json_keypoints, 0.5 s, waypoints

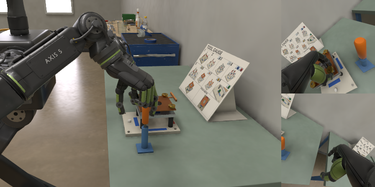R 394 -402 247, 1 0 -100, 97 -26 1, 41, tips 15 9 124, 15 85 126, 7 44 74, -10 40 66, -22 39 60. L 459 -94 137, -1 1 -100, -100 0 1, 21, tips 14 -28 124, 23 -63 125, 6 -63 126, -10 -43 56, -22 -42 51. Base. Camera 318 -952 517, 14 92 -37, 99 -14 2
{"right": {"points": [392.5, -402.2, 367.1, 364.4, -394.0, 246.8, 423.0, -409.6, 247.3], "thumb": [14.8, 8.5, 124.5], "index": [14.6, 84.7, 125.5], "middle": [6.5, 43.7, 74.3], "ring": [-9.7, 40.4, 65.9], "little": [-21.6, 39.3, 59.9]}, "left": {"points": [460.1, -94.4, 257.4, 439.0, -93.8, 137.5, 479.8, -93.6, 137.3], "thumb": [14.4, -27.5, 124.2], "index": [23.2, -63.3, 125.0], "middle": [5.7, -63.3, 125.8], "ring": [-10.0, -43.0, 56.2], "little": [-21.8, -42.0, 51.1]}, "base": [0.0, 0.0, 0.000]}

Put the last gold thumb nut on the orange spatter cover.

{"right": {"points": [392.7, -401.7, 367.0, 364.7, -393.8, 246.7, 423.1, -409.3, 247.3], "thumb": [14.2, 8.7, 124.5], "index": [13.7, 84.2, 125.5], "middle": [6.5, 43.7, 74.4], "ring": [-9.7, 40.4, 66.0], "little": [-21.3, 39.3, 59.0]}, "left": {"points": [460.0, -94.3, 255.4, 446.6, -93.9, 135.4, 472.7, -93.9, 135.3], "thumb": [16.1, -38.8, 121.4], "index": [22.5, -59.3, 124.1], "middle": [5.6, -57.5, 123.5], "ring": [-10.1, -42.8, 56.0], "little": [-21.5, -42.0, 51.0]}, "base": [-0.1, 0.0, 0.000]}
